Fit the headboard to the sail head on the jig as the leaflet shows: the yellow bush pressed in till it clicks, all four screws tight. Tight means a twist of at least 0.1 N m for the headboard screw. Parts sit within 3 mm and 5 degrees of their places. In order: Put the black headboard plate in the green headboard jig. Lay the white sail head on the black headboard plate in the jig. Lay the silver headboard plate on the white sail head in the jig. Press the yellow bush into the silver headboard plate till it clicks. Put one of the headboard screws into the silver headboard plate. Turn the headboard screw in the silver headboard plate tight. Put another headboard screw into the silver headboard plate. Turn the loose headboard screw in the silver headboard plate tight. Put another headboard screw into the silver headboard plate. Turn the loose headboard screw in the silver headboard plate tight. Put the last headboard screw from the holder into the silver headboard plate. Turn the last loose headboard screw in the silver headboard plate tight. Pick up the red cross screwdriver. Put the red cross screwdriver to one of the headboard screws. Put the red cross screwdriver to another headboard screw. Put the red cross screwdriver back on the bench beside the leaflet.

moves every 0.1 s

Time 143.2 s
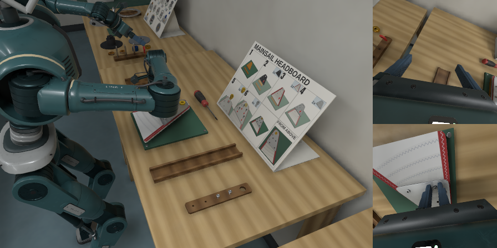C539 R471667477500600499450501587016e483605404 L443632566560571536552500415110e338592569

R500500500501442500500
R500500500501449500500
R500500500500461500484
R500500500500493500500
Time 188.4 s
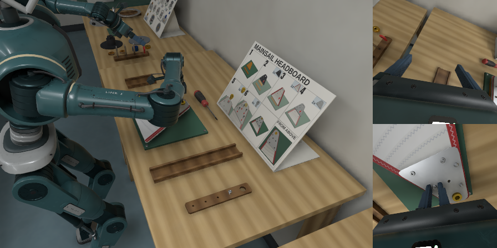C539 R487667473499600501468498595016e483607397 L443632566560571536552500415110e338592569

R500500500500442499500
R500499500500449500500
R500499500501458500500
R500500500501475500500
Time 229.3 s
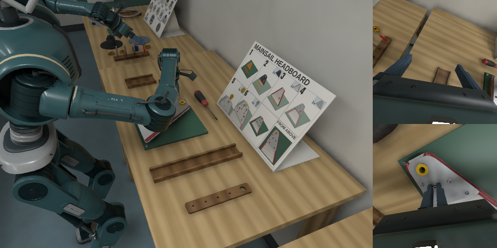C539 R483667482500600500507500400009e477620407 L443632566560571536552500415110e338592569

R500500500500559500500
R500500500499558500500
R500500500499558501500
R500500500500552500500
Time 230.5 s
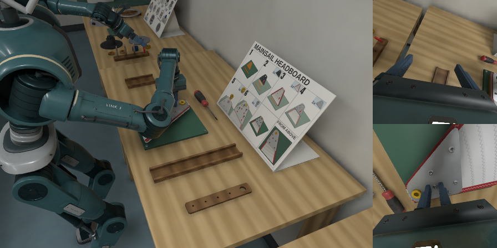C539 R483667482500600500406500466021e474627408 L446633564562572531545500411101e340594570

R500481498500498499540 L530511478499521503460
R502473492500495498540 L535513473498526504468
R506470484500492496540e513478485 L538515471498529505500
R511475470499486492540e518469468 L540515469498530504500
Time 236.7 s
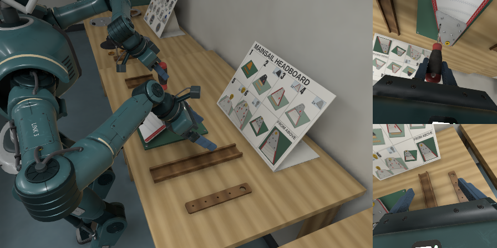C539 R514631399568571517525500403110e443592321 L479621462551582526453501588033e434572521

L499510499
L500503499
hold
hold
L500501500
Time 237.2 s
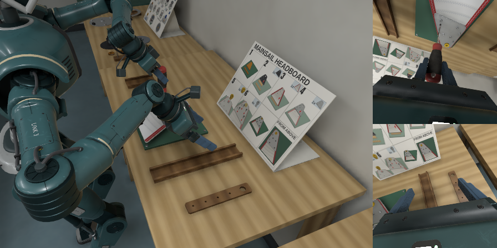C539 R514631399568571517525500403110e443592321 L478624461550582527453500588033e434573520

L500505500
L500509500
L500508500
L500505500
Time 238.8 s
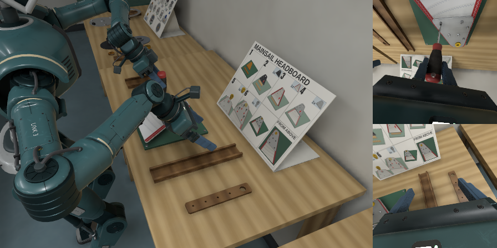C539 R513631399568571517525500403110e443592321 L478629461557582501498500600032e429577533

L501504499500517500500
L500504499500517500500
L501504499500517500500
L501505499500517500500
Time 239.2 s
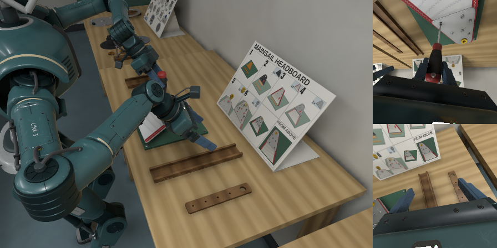C539 R513631399568571517525500403110e443592321 L478629461556582487522500597032e425578540

L500504500500513500500
L500504500500509500500
L501504499500507500500
L501505499501507500500
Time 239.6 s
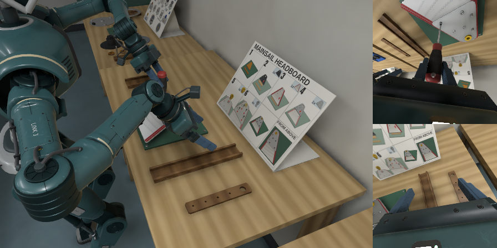C539 R513631399568571517525500403110e443592321 L478629461553582479536500593032e423580543

L500500500500499500500
hold
hold
hold
hold
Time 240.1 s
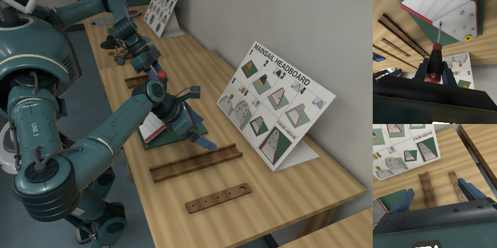C539 R514631399568571517525500403110e443592321 L478629461554582480535500594032e423579543

L500492501
L500486501500498500500
L499488503500495500500
L499495506500492500500
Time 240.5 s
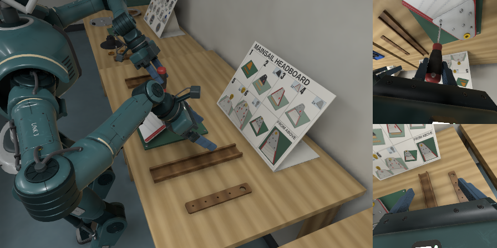C539 R514631399568571517525500403110e443592321 L478625461554582482532500595032e423577542

L498499509500488500500
L497500511500484501500
L496499513501480501500
L496499515501478501500
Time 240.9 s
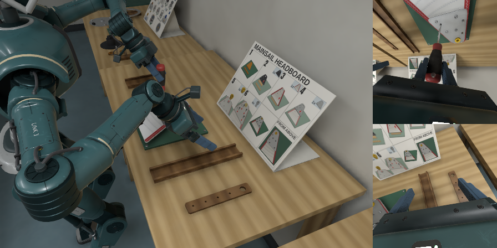C539 R514631399568571517525500403110e443592321 L477624466556583495509500600032e424575541

L495500517500477501500
L495500517500478501500
L495500515501479501500
L495500513501481501500
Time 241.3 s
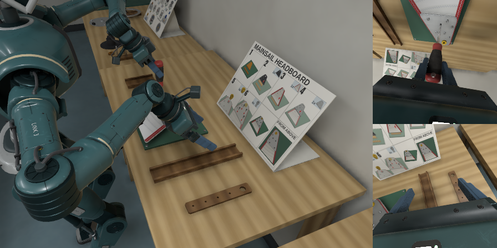C539 R514631399568571517525500403110e443592321 L475624473554583514475500597033e425572538

L496500511500484500500
L497500509500487500500
L497501507500491501500
L498503504500494501500
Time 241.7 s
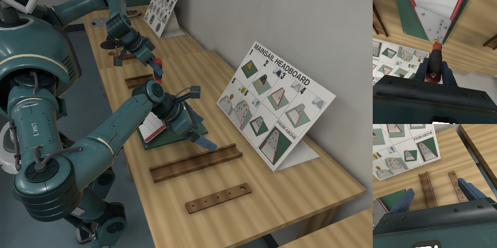C539 R514631399568571517525500403110e443592321 L473625477549584525456499590033e426572536

L499503502500497500500
hold
hold
hold
L501501500
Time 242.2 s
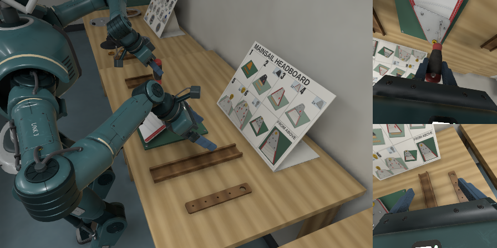C539 R514631399568571517525500403110e443592321 L473625478548584526454499589032e426572536

L501504501
L501505501
L500505501
L500505500
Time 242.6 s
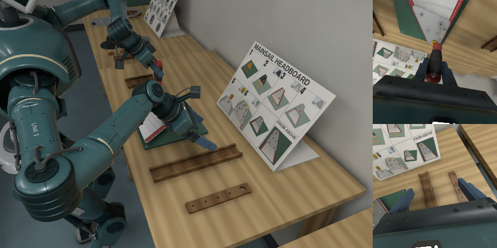C539 R514631399568571517525500403110e443592321 L473628478548584526454499589032e426573536

L500504500
L500504499500501500500
L500504499500505500500
L501505500500509500500
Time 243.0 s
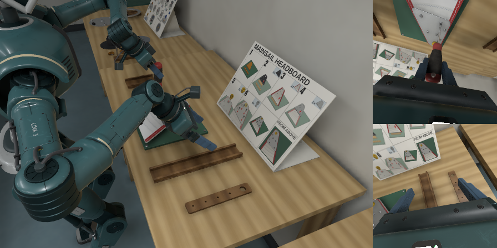C539 R513631399568571517525500403110e443592321 L473629478550584524458499591032e426574537

L501505500500513500500
L501505499500516500500
L501504499500517500500
L501504499500516500500
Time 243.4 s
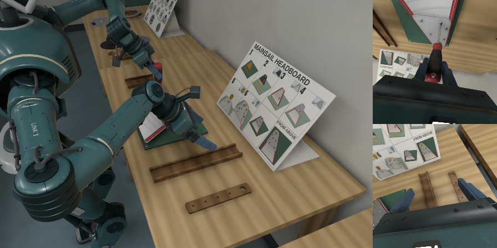C539 R513632399568571517525500403110e443592321 L473629477554583511480499598032e423575542

L500503499500516500500
L500504499500517500500
L500504499500517501500
L500504499501517500500
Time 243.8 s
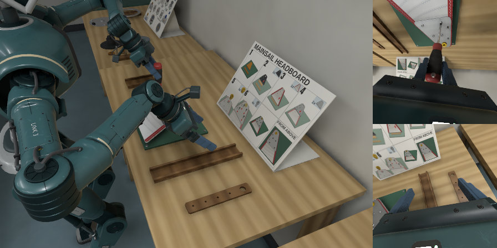C539 R513631399568571517525500403110e443592321 L473629477555583498505500600032e418576548

L500504499501517500500
L500505499500517501500
L500505499500517501500
L500505499501515500500
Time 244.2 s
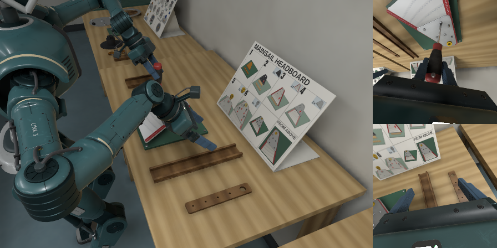C539 R513631399568571517525500403110e443592321 L473629476553583485528500596032e414578553

L500504500501510500500
L500505500501507500500
L500505500501507500500
L500505500500507500500
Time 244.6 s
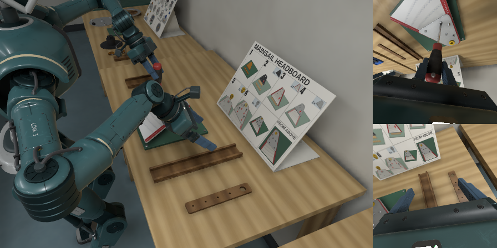C539 R513631399568571517525500403110e443592321 L473629476551583479538499592032e412579555

L500505501500507501500
L500505500501507501500
L500505500501506500500
L500500500500500500500
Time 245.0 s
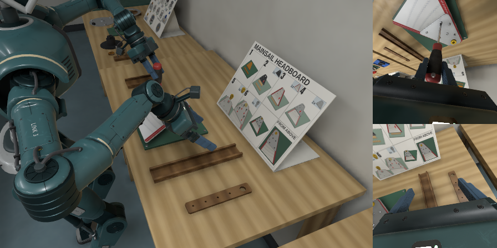C539 R513631399568571517525500403110e443592321 L473629476550583476544500590032e411580556

hold
hold
hold
hold
L501492500500499500500
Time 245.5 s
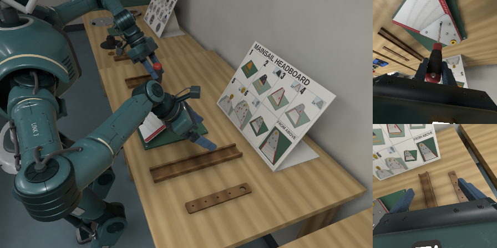C539 R514631399568571517525500403110e443592321 L473629476550583476543500590032e411580556

L501485501500498500500
L503487502500495500500
L505496502500490500500
L507499503500485500500
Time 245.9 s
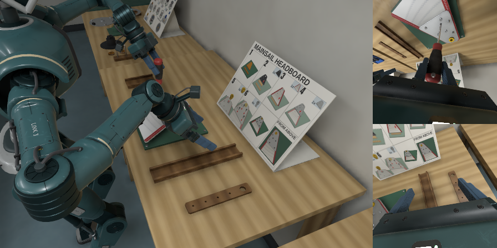C539 R514631399568571517525500403110e443592321 L474625477552584481535500594032e412577554

L508500504500482500500
L510500505500479500500
L511500505500477500500
L511499506500476499500
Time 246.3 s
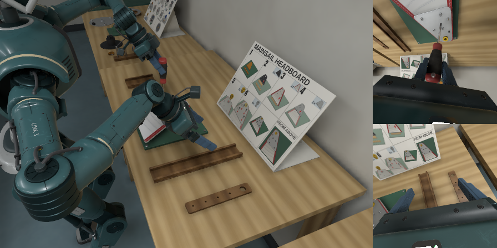C539 R514631399568571517525500403110e443592321 L479625479555584498504500600032e417575548

L510499506500476499500
L509500505500477500500
L508500505500479500500
L507500504500482500500
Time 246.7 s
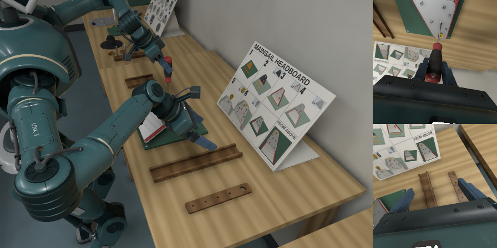C539 R514632399568571517525500403110e443592321 L483625481553583517470500595032e423573541

L505500503500485500500
L503502502500490500500
L502503502500494500500
L501502501500497500500
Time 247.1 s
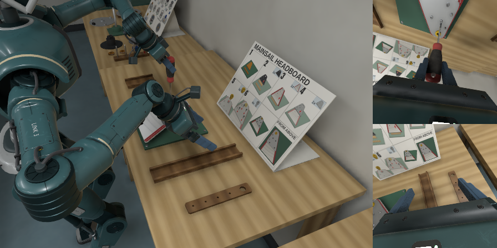C539 R514631399568571517525500403110e443592321 L484625482549583526454500589032e426573537

L501501500500499500500
hold
L500500500
hold
L500502500
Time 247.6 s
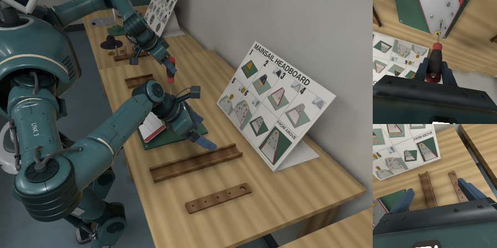C539 R514631399568571517525500403110e443592321 L485625482549583526453500588032e426573536

L500504500
L500505500
L500505500
L500504500
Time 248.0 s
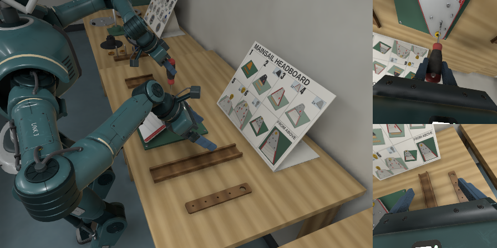C539 R514631399568571517525500403110e443592321 L485628482549583526453500588032e427574536

L500504500
L500505500500503500500
L500505499500507500500
L500505500500511500500
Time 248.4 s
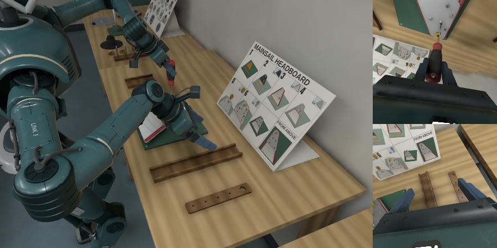C539 R513631399569571517525500403110e443592321 L485629482550583524458500591032e426575537

L501505499500515500500
L501505499500516501500
L501505499500517501500
L500505499500517501500
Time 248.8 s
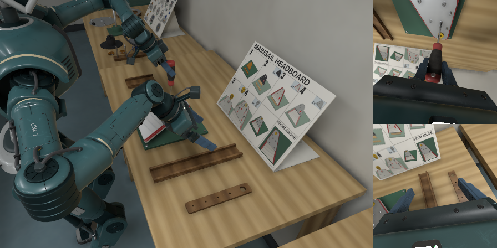C539 R513631399568571517525500403110e443592321 L485629482555583511480500598032e422575543

L500505499500516500500
L500505499500516501500
L500504499500517501500
L499505499500517501500
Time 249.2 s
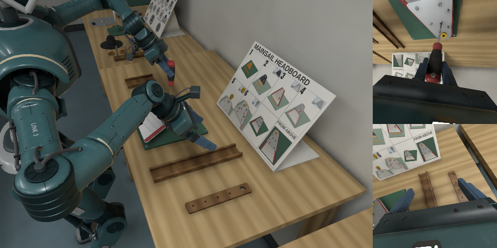C539 R513631399568571517525500403110e443592321 L485629481556583498505500600032e418577548

L499505499500517501500
L499504499500517501500
L499505499500516501500
L500505499500513501500
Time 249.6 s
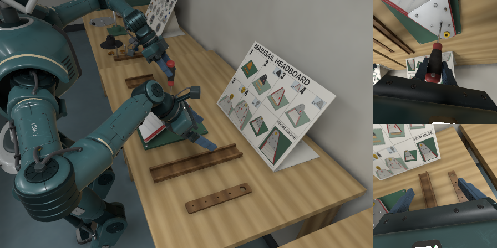C539 R513631399568571517525500403110e443592321 L485629481554583484528500596032e414579552

L500505499501509501500
L499505499501507501500
L499505500500507501500
L499505500500507501500
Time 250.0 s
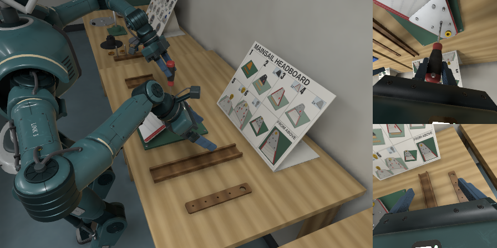C539 R513631398568571517525500403110e443592321 L485629480552583479538500592032e413580554

L500500500500498500500
hold
hold
hold
hold
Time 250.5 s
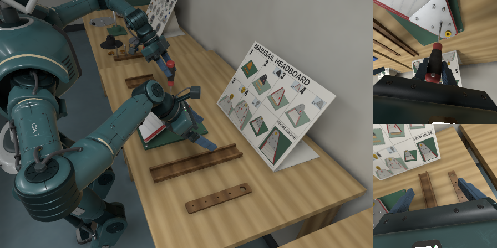C539 R514631399568571517525500403110e443592321 L485629480552583480536500593032e413580553

L500492500
L501486500500498500500
L501488499500495500500
L501495497500492500500
